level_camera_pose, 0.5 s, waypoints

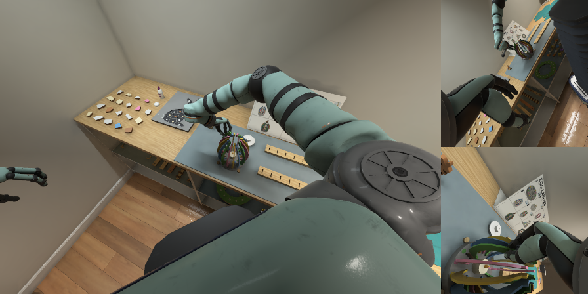R 27 544 455, 34 90 -27, 77 -10 63, 1, tips 13 32 105, 18 44 106, 3 46 105. L -495 375 126, 2 100 1, -71 2 -71, 46, tips 12 -10 104, 18 -69 106, 3 -69 106. Base. Head -25 55. Camera 709, 0 82 57, 100 0 0
R507636364534590473577490563001t500500500i500500500m500500500 L376594281502600501429502429046t500500500i500500500m500500500 B500500500 E500500

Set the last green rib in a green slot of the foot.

R507636363534590474576490564000t501506499i500499499m500498499 L376594281501600501429502429046
